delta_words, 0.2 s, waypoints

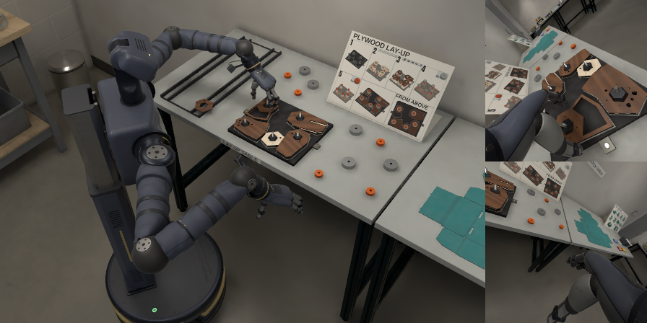R 56 1196 945, 0 100 0, 95 0 31, 96, tips 15 -12 123, 21 106 124, 4 106 125, -13 107 122, -28 104 102. L 28 1287 1579, -1 100 -1, -77 0 64, 84, tips 15 1 124, 24 -98 126, 7 -97 125, -10 -43 56, -22 -42 51. Base. Camera 1351, -3 72 69, 100 4 0

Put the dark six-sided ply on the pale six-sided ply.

R right 0t500500500 L left 33 up 29 away 5 cw 3 open 6t500505500i500499500m500499500r500501506l500502505 B500500500
